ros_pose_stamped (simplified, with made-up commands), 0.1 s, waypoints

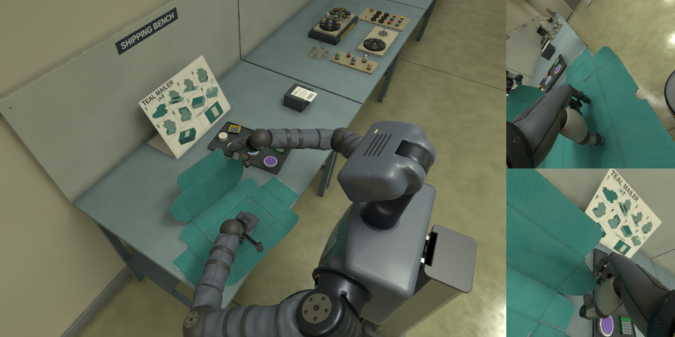R 574 -285 131, 1 0 -100, 96 -29 1, 24, tips 16 17 107, 17 69 106, 6 43 74, -10 40 66, -21 39 60. L 418 -74 18, 15 -3 -99, 11 99 -1, 50, tips 13 -3 126, 15 -91 128, 6 -45 63, -10 -43 56, -22 -42 51. Base. Camera 107 454 1152, 30 -56 -77, -88 -47 -1
right_pose: {position: {x: 0.5739, y: -0.2848, z: 0.1313}, orientation: {x: 0.803, y: 0.596, z: 0.002, w: 0.002}}
right_gripper: {position: 0.0236}
right_thumb: {thumb_x: 0.0157, thumb_y: 0.0174, thumb_z: 0.1068}
right_index: {index_x: 0.0173, index_y: 0.0686, index_z: 0.1055}
right_middle: {middle_x: 0.0062, middle_y: 0.0434, middle_z: 0.0741}
right_ring: {ring_x: -0.0097, ring_y: 0.0401, ring_z: 0.0665}
right_little: {little_x: -0.0212, little_y: 0.0390, little_z: 0.0598}
left_pose: {position: {x: 0.4179, y: -0.0742, z: 0.0176}, orientation: {x: 0.057, y: 0.996, z: -0.010, w: 0.075}}
left_gripper: {position: 0.0499}
left_thumb: {thumb_x: 0.0126, thumb_y: -0.0029, thumb_z: 0.1256}
left_index: {index_x: 0.0148, index_y: -0.0906, index_z: 0.1276}
left_middle: {middle_x: 0.0063, middle_y: -0.0449, middle_z: 0.0629}
left_ring: {ring_x: -0.0105, ring_y: -0.0431, ring_z: 0.0560}
left_little: {little_x: -0.0220, little_y: -0.0419, little_z: 0.0512}
base: {forward: 0.0000, left: 0.0000, turn_left: 0.000}

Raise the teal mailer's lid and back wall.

right_pose: {position: {x: 0.5762, y: -0.2843, z: 0.1290}, orientation: {x: 0.802, y: 0.598, z: -0.001, w: -0.001}}
right_gripper: {position: 0.0243}
right_thumb: {thumb_x: 0.0157, thumb_y: 0.0174, thumb_z: 0.1067}
right_index: {index_x: 0.0162, index_y: 0.0721, index_z: 0.1072}
right_middle: {middle_x: 0.0062, middle_y: 0.0434, middle_z: 0.0742}
right_ring: {ring_x: -0.0098, ring_y: 0.0401, ring_z: 0.0656}
right_little: {little_x: -0.0206, little_y: 0.0389, little_z: 0.0584}
left_pose: {position: {x: 0.4199, y: -0.0701, z: 0.0036}, orientation: {x: 0.052, y: 0.996, z: -0.004, w: 0.070}}
left_gripper: {position: 0.0533}
left_thumb: {thumb_x: 0.0148, thumb_y: -0.0015, thumb_z: 0.1257}
left_index: {index_x: 0.0147, index_y: -0.0923, index_z: 0.1271}
left_middle: {middle_x: 0.0063, middle_y: -0.0439, middle_z: 0.0669}
left_ring: {ring_x: -0.0105, ring_y: -0.0421, ring_z: 0.0590}
left_little: {little_x: -0.0209, little_y: -0.0408, little_z: 0.0530}
base: {forward: 0.0001, left: 0.0000, turn_left: 0.000}
